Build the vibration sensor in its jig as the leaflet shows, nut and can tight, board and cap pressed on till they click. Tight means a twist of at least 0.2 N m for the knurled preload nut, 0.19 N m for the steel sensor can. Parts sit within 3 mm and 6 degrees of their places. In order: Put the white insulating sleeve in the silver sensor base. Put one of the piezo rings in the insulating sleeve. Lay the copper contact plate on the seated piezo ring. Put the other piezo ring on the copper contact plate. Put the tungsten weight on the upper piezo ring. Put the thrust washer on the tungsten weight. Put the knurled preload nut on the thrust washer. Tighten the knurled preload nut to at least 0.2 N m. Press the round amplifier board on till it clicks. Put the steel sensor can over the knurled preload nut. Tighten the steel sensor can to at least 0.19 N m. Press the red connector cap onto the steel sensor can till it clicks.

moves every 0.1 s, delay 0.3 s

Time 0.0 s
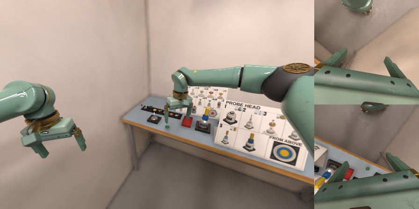C529 R525584360500600500404500471110e578520312 L416584312501600500403501477110e374543254 E486529

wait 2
R500500499 B502500498
B503500495
L500500500 B505501492
B506501490
R500499500 L500499499 B508501488
B510501485
B511501483
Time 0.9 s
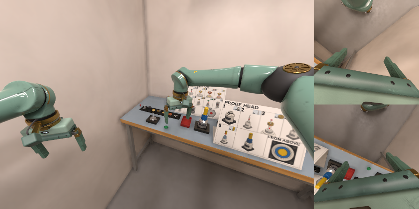C529 R525584360500600500404500471110e578520312 L416584312501600500403500477110e374543253 E486529

B512502481
B514502479
B516502476
B517502474
B518502472
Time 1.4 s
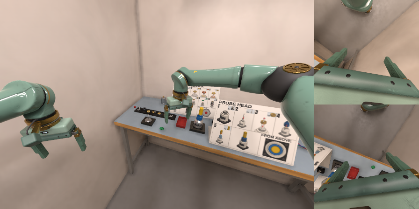C529 R525584360500600500404500471110e578520312 L416584312501600500403500477110e374543252 E486529

B519502471
B520502468
B522502466
B523502465
B524503464
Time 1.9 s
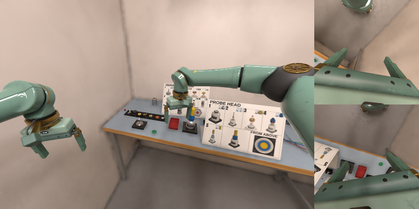C529 R525584360500600500404500471110e578520312 L416584312501600500403501477110e374543252 E486529

B524503463
B525503462
B526502460
B526502459
B526503459
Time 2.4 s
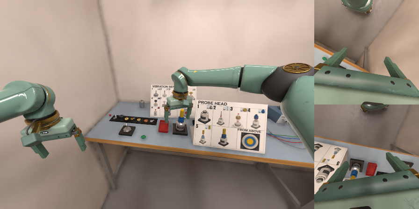C529 R525584360500600500404500471110e578520312 L416584312501600500403501477110e374543251 E486529

B527503459
B528503457
B528503457
B528503457
B529502457
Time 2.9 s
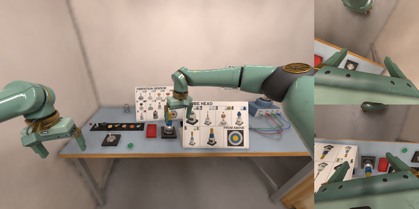C529 R525584360500600500404500471110e578520312 L416584312501600500403501477110e374543251 E486529

B528502457
B527503457
B527503458
B528503458
B527503460
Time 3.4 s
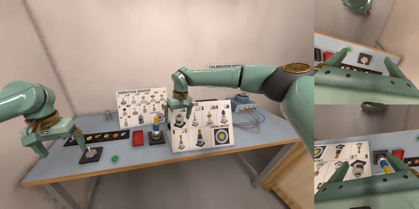C529 R525584360500600500404500471110e577520311 L416584312501600499403500477110e374543251 E486529

B527503459
B526502460
B525502461
B524502463
B523503465
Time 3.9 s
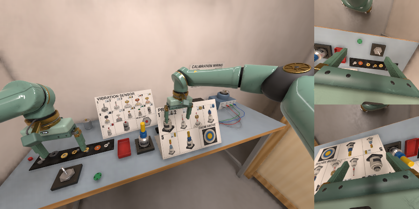C529 R525584360500600500404500471110e579520311 L416584312501600499403501477110e374543254 E486529

B522503465
B521502467
B520502469
B519502471
B518502473
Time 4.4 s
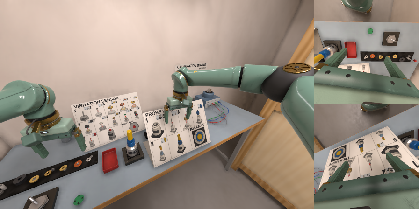C529 R525584360500600500404500471110e578520311 L416584312501600499403501477110e374543251 E486529

B517502474
B515502477
B513501479
B512501481
B511501484
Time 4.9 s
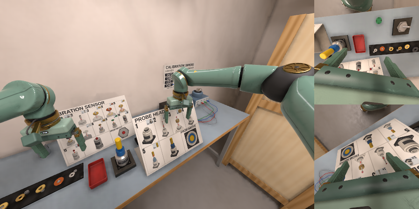C529 R525584360500600500404500471110e578520311 L416584312501600499403500477110e374543252 E486529

B510502486
B508501488
B506501490
B504501493
B503500496
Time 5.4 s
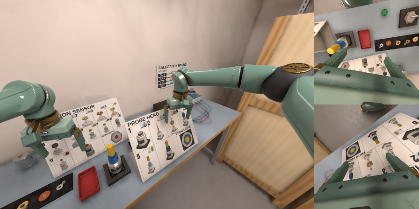C529 R525584360500600500404500471110e579520311 L416584312501600499403501477110e375543254 E486529

hold
hold
hold
hold
hold
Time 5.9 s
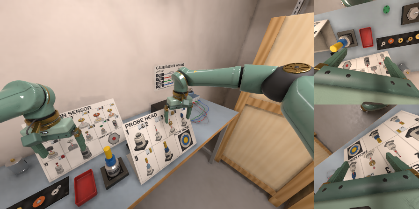C529 R525584360500600500404500471110e578520311 L416584312501600499403500477110e374543254 E486529

hold
E506502
E526507
E556515
E590524
E620532
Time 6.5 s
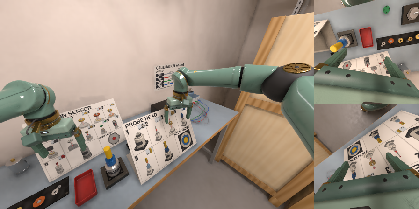C529 R525584360500600500404500472110e579520311 L417584312501600500403501477110e374543254 E487529

E639537
E645538
E637536
E617531
E586523
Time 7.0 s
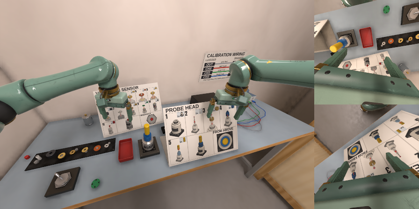C536 R582581335500600500402500517110e608517268 L463582341500600499403501523110e400540308 E513536

hold
hold
hold
hold
hold
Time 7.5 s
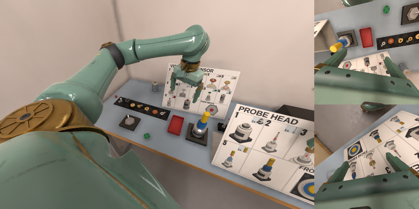C545 R627578274500600500427500568110e612514203 L531578343500600499431501572110e460536350 E546545

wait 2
L494503503500499500460
L487508506
L479513510500498500500
L474516512500497500500
L470518514500496500500
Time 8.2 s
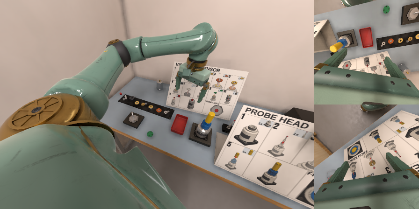C545 R628578270500600500429500570110e611514200 L533578343500600499433500574105e462537352 E548545

L470519513500496500500
L471518513500497500500
L472517513500497500500
L471517514500497500500
L470517515500497500500
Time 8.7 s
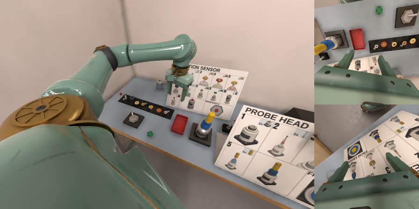C545 R628578270500600500429500570110e612514200 L519588350500600499428501570070e445542351 E548545

L470517515500497500500
L471517514500496500500
L471517513500496500500
L472516512501497500500
L477513510501498501500
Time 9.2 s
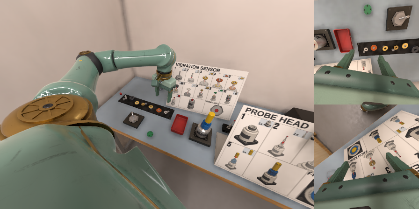C545 R628578270500600500429500570110e612514200 L505596357501600499425501566070e433545347 E548545

L483509508500498501500
L491505504
hold
hold
hold
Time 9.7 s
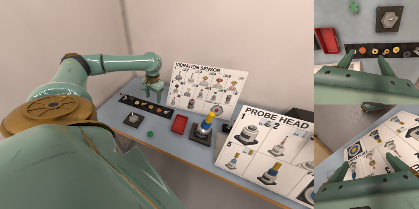C545 R628578270500600500429500570110e612514200 L492604363500600499421500562070e422545343 E548545

hold
L494501504500499500470
L487503508500498499500
L479506513500498499500
L474507515500497500500
L472507516500497500500
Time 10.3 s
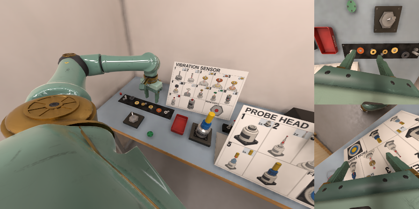C545 R628578270500600500429500570110e611514200 L490605364500600499421500561047e422545343 E548545

L471507517501496500500
L471508517501496500500
L472509516500497500500
L472509516500497500500
L474508516500497500500
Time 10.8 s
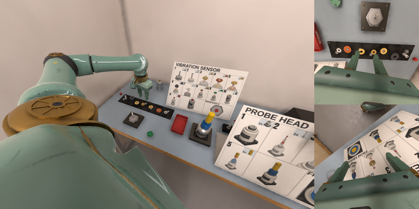C545 R628578270500600500429500570110e612514200 L477609372501600500418501557040e414543338 E548545

L479506513501497500500
L484504509
L491502505500499500500
hold
hold
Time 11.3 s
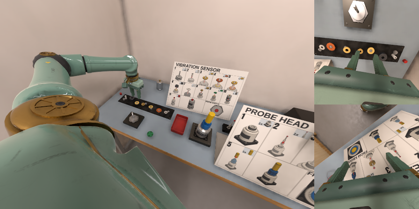C545 R628578270500600500429500570110e612514200 L464613380501600500415501552040e410541335 E548545

hold
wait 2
L494502504500499500492
L488505510500498500500
L480508517500497500500
L476510521501497500500
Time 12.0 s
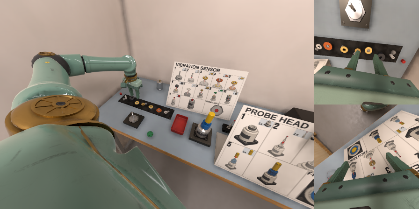C545 R628578270500600500429500570110e612514200 L462614381501600499414501552040e409541334 E548545

L473511524501497500500
L472512524500497501500
L471512524500496501500
L472512524501496500500
L476512519501497500500
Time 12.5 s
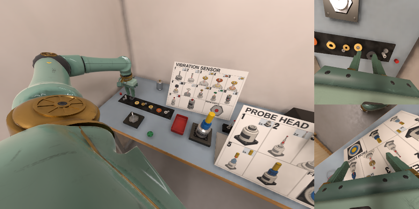C545 R628578270500600500429500570110e612514200 L452618390501600500412501548032e410542335 E548545

L483511513
L491506506501499501500
hold
hold
L500500500
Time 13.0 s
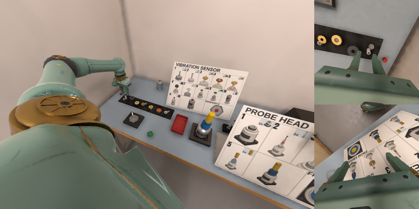C545 R628578270500600500429500570110e612514200 L440625400501600499410501543032e414545338 E548545

L500500500
hold
hold
hold
hold
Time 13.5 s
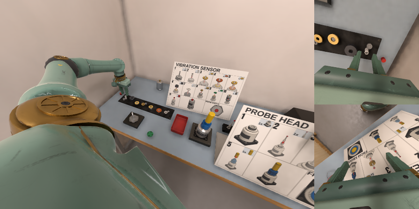C545 R628578270500600500429500570110e612514200 L439625401500600500409500542032e414545338 E548545

L500503499
L500507499
L501512499
L501515499
L501513499
L500510499
hold
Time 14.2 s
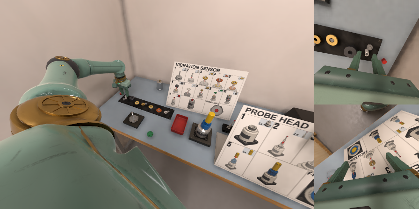C545 R628578270500600500429500570110e612514200 L439628401500600500409500542032e414546338 E548545

L499501500
hold
hold
hold
hold
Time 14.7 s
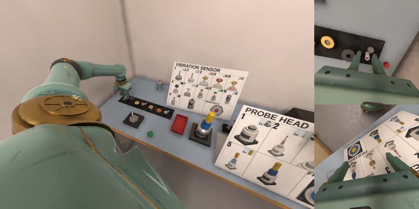C545 R628578270500600500429500570110e612514200 L439633401500600500409500542032e416548339 E548545

L499499500500500499495
hold
L499499500500500500495
hold
L500500500500500500495
hold
L499500499500500500495
